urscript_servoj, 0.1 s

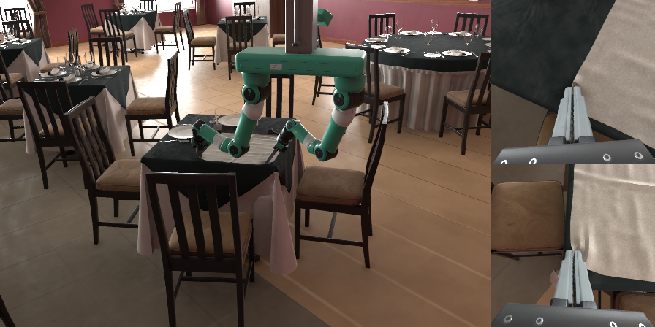R joints -53 16 95 -159 84 -38, 204 215 766, -3 56 -83, 100 6 1, 2. L joints 76 14 99 -157 89 -39, 191 594 765, 46 28 -84, 55 -84 2, 2. Torso joints 199. Base. Camera -1861 -416 1757, 85 31 -42, 33 -94 -4
servoj([-0.9265, 0.2864, 1.6551, -2.7769, 1.4704, -0.6555]) # right
rq_move(250) # right
servoj([1.3349, 0.2441, 1.7245, -2.7471, 1.5464, -0.6759]) # left
rq_move(250) # left
set_torso([0.199])
set_base([0.000, 0.000, 0.0000])

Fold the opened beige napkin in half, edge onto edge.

servoj([-0.9143, 0.2720, 1.7483, -2.7356, 1.5093, -0.6273]) # right
rq_move(255) # right
servoj([1.3743, 0.2862, 1.7671, -2.7183, 1.6474, -0.5342]) # left
rq_move(255) # left
